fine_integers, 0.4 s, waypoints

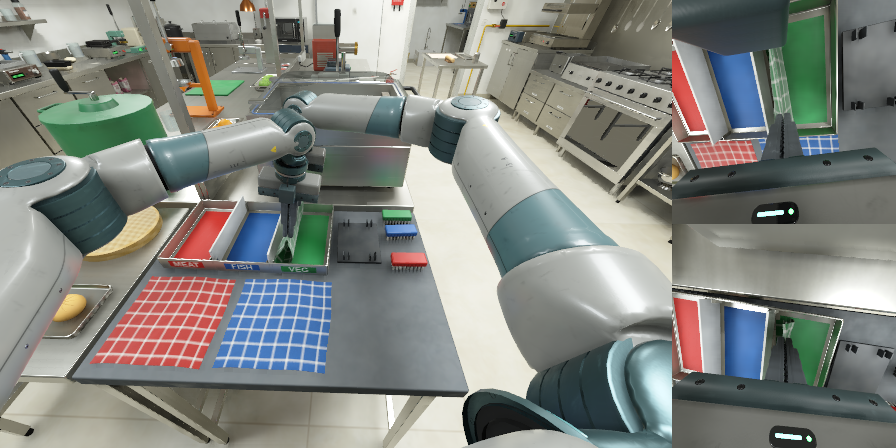R 739 -194 92, 7 13 -99, -47 -87 -15, 2. L 621 -132 93, 7 13 -99, -47 -87 -15, 3. Base. Camera 134 -37 541, 68 -32 -66, -42 -91 0
73917,-19417,9232,-29086,7334,-615,227,62098,-13211,9305,-29086,7295,-615,258,0,0,0

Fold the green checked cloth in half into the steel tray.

72455,-22041,6526,-28051,7092,-896,0,60746,-15806,6540,-28119,7063,-962,543,27,2,3
